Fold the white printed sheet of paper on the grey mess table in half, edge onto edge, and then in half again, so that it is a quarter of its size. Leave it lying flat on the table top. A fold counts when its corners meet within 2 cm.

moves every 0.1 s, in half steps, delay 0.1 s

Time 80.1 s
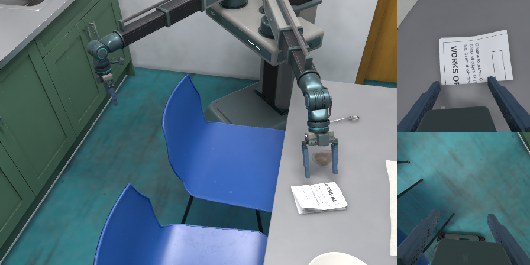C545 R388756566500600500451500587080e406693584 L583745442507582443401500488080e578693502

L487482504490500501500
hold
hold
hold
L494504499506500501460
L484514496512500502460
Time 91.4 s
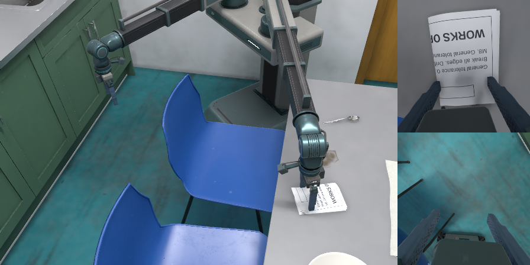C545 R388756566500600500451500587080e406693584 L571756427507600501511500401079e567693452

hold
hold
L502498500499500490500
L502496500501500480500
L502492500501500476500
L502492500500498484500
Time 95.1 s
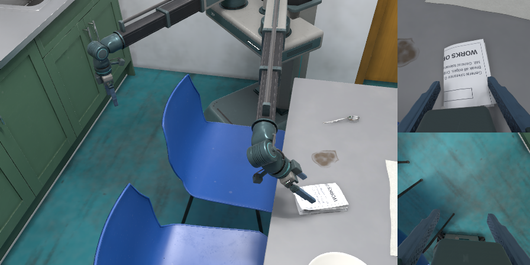C545 R388757566500600500451500587080e406694584 L571743427563577505507500400080e536694449

L492496515500556500460
L489496517500562500460
L489496517500562500462
L489496517500562500500
L491496517500562502500
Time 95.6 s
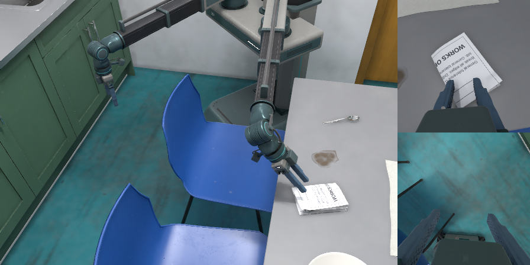C545 R388757566500600500451500587080e406694584 L569744430558578475460501408024e538694471

L491502517501562504500
L491506517503562505500
L490508515507562505500
L490510515509560505500
L490514515515560508500
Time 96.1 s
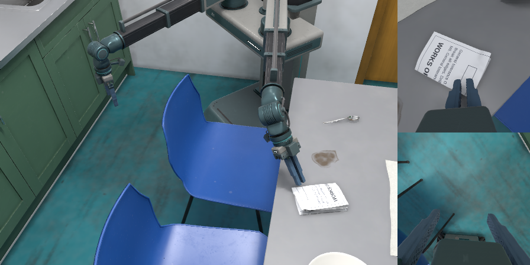C545 R388758566500600500451500587080e406695584 L566745434534580451417501444008e549695490

L492518515517558507500
L492514511515548506500
L493510509512534504500
L497508506512518504500
L499508504514506502500
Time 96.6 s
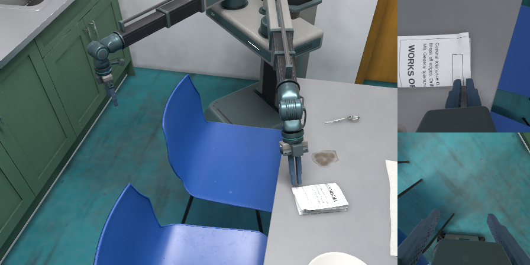C545 R388757566500600500451500587080e406695584 L563750437506588453401500488008e562695491

L502512500518500503500
L502516500524500503500
L502516498526500502500
L500512498526500502500
L500510500526500504500
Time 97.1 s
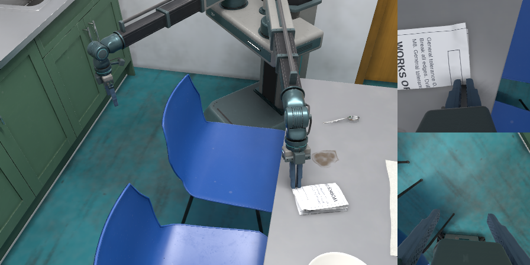C545 R388757566500600500451500587080e406695584 L564754436504595468401500489008e563695482

L502508500526500504497
L502508500528500502500
L502508502526500502500
L502508502522500503500
R501500496 L501504496500500500500
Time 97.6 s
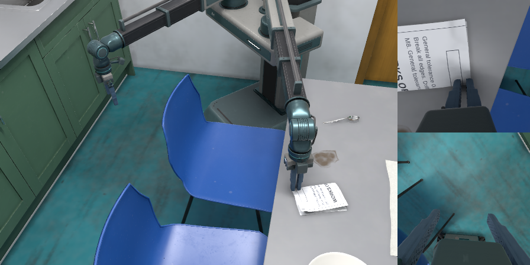C545 R388757567500600500451500587080e406694584 L564756436501600492401500489005e564694465

hold
L499504496496500499505
hold
hold
hold
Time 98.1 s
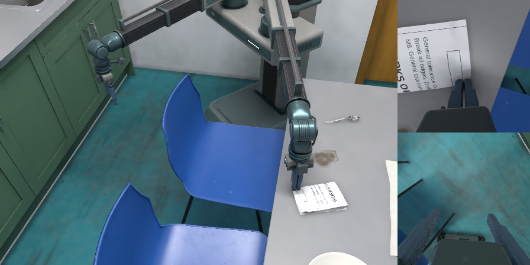C545 R388757567500600500451500587080e406694584 L564756436502599490401501489003e564694467

R501498496 L501502496
R501496496 L501498496
hold
hold
R502498500
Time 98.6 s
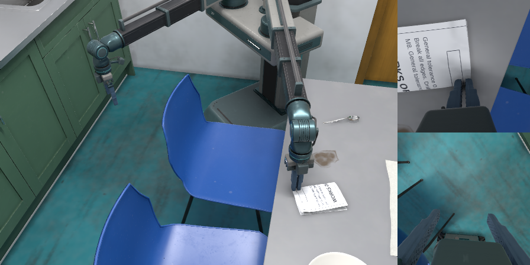C545 R388756566500600500451500587080e406694584 L564756436502600491401501489005e564694467

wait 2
L499494496484498500500
L499488496470496498500
L500482500464496497500
L504476501466496497500
L524478503476498499500
